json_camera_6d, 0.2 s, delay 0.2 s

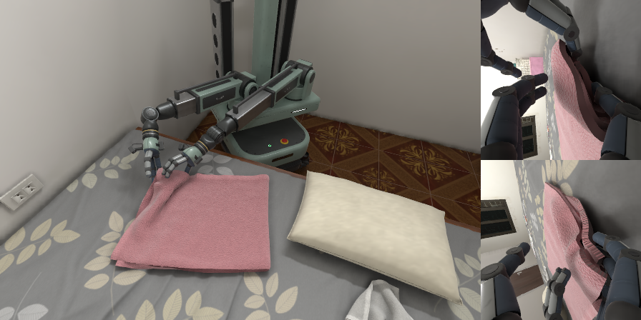R -320 63 876, 15 95 -26, -9 27 96, 95, tips 0 -57 145, 12 55 147, -12 56 146. L -265 64 909, -66 68 -31, 16 53 83, 64, tips 0 53 145, 12 -27 147, -12 -29 147. Camera 775, 1 -69 -73
{"right": {"position": [-0.320, 0.063, 0.876], "rotation": [-0.985, 0.120, -0.126, -0.089, 0.272, 0.958], "gripper": 0.095, "thumb": [0.000, -0.057, 0.145], "index": [0.012, 0.055, 0.147], "middle": [-0.012, 0.056, 0.146]}, "left": {"position": [-0.265, 0.064, 0.909], "rotation": [-0.731, -0.500, 0.464, 0.165, 0.531, 0.831], "gripper": 0.064, "thumb": [0.000, 0.053, 0.145], "index": [0.012, -0.027, 0.147], "middle": [-0.012, -0.029, 0.147]}}

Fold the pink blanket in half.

{"right": {"position": [-0.320, 0.063, 0.876], "rotation": [-0.985, 0.120, -0.126, -0.089, 0.272, 0.958], "gripper": 0.095, "thumb": [0.000, -0.057, 0.145], "index": [0.012, 0.056, 0.147], "middle": [-0.012, 0.055, 0.146]}, "left": {"position": [-0.264, 0.068, 0.915], "rotation": [-0.726, -0.505, 0.467, 0.172, 0.525, 0.834], "gripper": 0.058, "thumb": [0.000, 0.054, 0.145], "index": [0.012, -0.019, 0.147], "middle": [-0.012, -0.020, 0.147]}}
